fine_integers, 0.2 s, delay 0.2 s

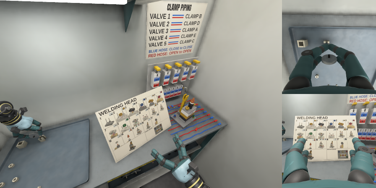R 357 -64 1011, 76 64 7, 64 -77 0, 112, tips 19 -66 131, 19 66 131, -19 66 131, -19 -66 131. L 343 662 955, 13 8 -99, 52 -86 0, 0, tips 19 5 131, 19 -6 131, -19 -27 131, -19 28 131. Base. Camera 136 16 1475, 77 12 -62, 16 -99 0
35748,-6371,101124,-17481,-6352,-18696,11170,1858,-6595,13111,1857,6580,13117,-1857,6580,13117,-1857,-6584,13115,34285,66152,95496,-29786,-8312,-2219,0,1851,458,13056,1857,-649,13097,-1857,-2682,13076,-1857,2768,13096,0,0,0

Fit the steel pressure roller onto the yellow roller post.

35718,-6382,101135,-17474,-6342,-18698,11170,1858,-6583,13116,1857,6567,13123,-1857,6567,13123,-1857,-6567,13123,32508,61897,99178,-29757,-8525,-2172,20,1851,-349,12654,1857,687,12435,-1857,-1469,12703,-1857,1467,12734,-2,16,0
